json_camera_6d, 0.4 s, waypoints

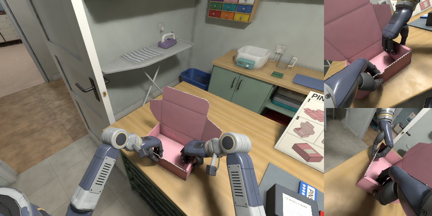R 120 230 638, -1 76 65, -81 -38 44, 19, tips 15 31 123, 21 64 123, 4 66 124, -13 67 121, -27 69 109. L -21 217 654, 22 83 51, -68 50 -53, 0, tips 16 -41 124, 21 -54 125, 5 -52 125, -12 -50 119, -28 -50 109. Base. Head 14 40. Camera 1488, 0 -76 -65
{"right": {"position": [0.120, 0.230, 0.638], "rotation": [-0.581, 0.525, -0.622, -0.814, -0.383, 0.438], "gripper": 0.019, "thumb": [0.015, 0.031, 0.123], "index": [0.021, 0.064, 0.123], "middle": [0.004, 0.066, 0.124], "ring": [-0.013, 0.067, 0.121], "little": [-0.027, 0.069, 0.109]}, "left": {"position": [-0.021, 0.217, 0.654], "rotation": [0.695, 0.227, -0.682, -0.684, 0.504, -0.528], "gripper": 0.000, "thumb": [0.016, -0.041, 0.124], "index": [0.021, -0.054, 0.125], "middle": [0.005, -0.052, 0.125], "ring": [-0.012, -0.050, 0.119], "little": [-0.028, -0.050, 0.109]}, "base": [0.000, 0.000, 0.000], "head": [0.244, 0.702]}

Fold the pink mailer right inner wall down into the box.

{"right": {"position": [0.122, 0.235, 0.641], "rotation": [-0.580, 0.523, -0.624, -0.814, -0.372, 0.446], "gripper": 0.020, "thumb": [0.017, 0.036, 0.121], "index": [0.021, 0.066, 0.124], "middle": [0.004, 0.068, 0.124], "ring": [-0.013, 0.067, 0.122], "little": [-0.027, 0.069, 0.109]}, "left": {"position": [-0.019, 0.222, 0.658], "rotation": [0.691, 0.223, -0.687, -0.688, 0.495, -0.531], "gripper": 0.000, "thumb": [0.020, -0.070, 0.109], "index": [0.019, -0.035, 0.116], "middle": [0.005, -0.045, 0.121], "ring": [-0.011, -0.050, 0.118], "little": [-0.028, -0.050, 0.109]}, "base": [0.000, 0.000, 0.000], "head": [0.244, 0.702]}
